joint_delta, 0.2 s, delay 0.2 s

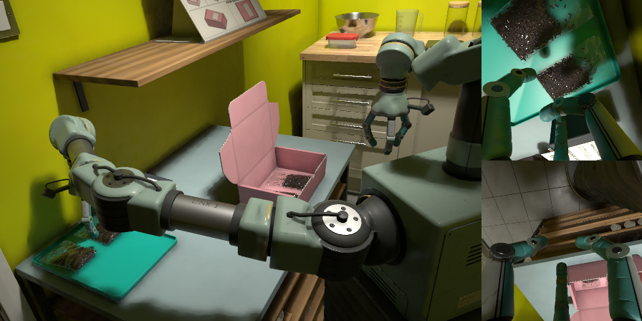R joints 104 35 -73 119 -117 133 129, 385 -139 943, 0 0 -100, 1 100 0, 47, tips 0 -32 146, 27 16 146, -27 16 146. L joints 105 61 -100 50 -128 120 -11, 503 610 857, 0 -1 -100, 74 67 -1, 62, tips 0 -22 112, 43 -24 149, -39 -24 149. Torso joints 184. Base. Camera -357 476 1413, 85 -24 -48, -32 -94 -8

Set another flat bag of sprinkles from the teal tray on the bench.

R500500500500500500500499t500499500i500500500m500500500 L493483499466502492487499t500500499i500500500m500500500 B500500500
